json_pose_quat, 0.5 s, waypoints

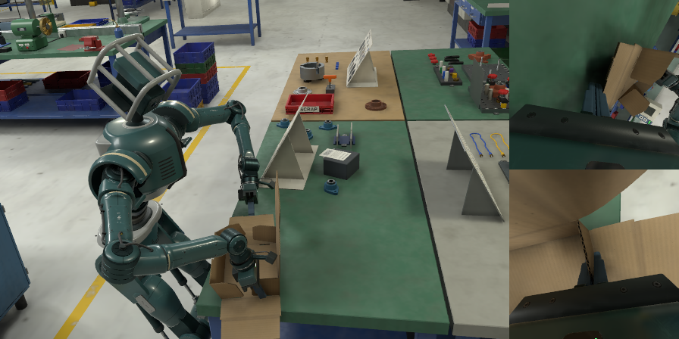R 460 -281 21, 28 14 -95, 20 -98 -8, 2. L 348 88 23, 15 -73 -67, 13 -66 74, 0. Base. Camera 748 -1329 986, -23 86 -46, 97 21 -8
{"right": {"position": [0.460, -0.281, 0.021], "rotation": [0.056, -0.983, -0.096, -0.147], "gripper": 0.002}, "left": {"position": [0.348, 0.088, 0.023], "rotation": [0.404, 0.910, 0.090, 0.041], "gripper": 0.000}, "base": [0.000, 0.000, 0.000]}

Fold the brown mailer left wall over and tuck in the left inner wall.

{"right": {"position": [0.459, -0.280, 0.016], "rotation": [0.018, -0.983, -0.100, -0.153], "gripper": 0.000}, "left": {"position": [0.349, 0.083, 0.016], "gripper": 0.005}}
